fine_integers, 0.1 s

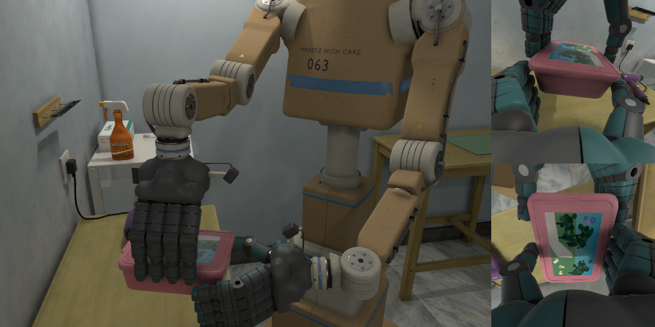R 686 -51 218, 4 1 -100, 88 47 4, 138, tips 0 -83 182, 43 81 184, 14 81 184, -14 81 184, -43 81 184. L 650 14 158, 46 -88 -8, -87 -47 16, 156, tips 0 93 180, 43 -89 184, 14 -89 184, -14 -89 184, -43 -89 184. Camera 1136 425 626, -76 -54 -36, -57 82 -1
68619,-5117,21793,15997,26659,499,13786,0,-8252,18155,4273,8114,18423,1424,8114,18423,-1424,8114,18423,-4273,8114,18423,65007,1398,15759,16632,-8302,13889,15617,0,9253,18049,4273,-8945,18363,1424,-8945,18363,-1425,-8945,18363,-4273,-8945,18363

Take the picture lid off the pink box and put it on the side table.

68635,-5127,21871,15992,26663,500,12295,0,-5724,18550,4273,7037,18643,1424,6969,18642,-1424,6970,18642,-4273,6938,18643,64996,1380,15747,16636,-8299,13887,14489,0,8503,18049,4273,-8145,18363,1424,-8145,18363,-1424,-8145,18363,-4273,-8145,18363
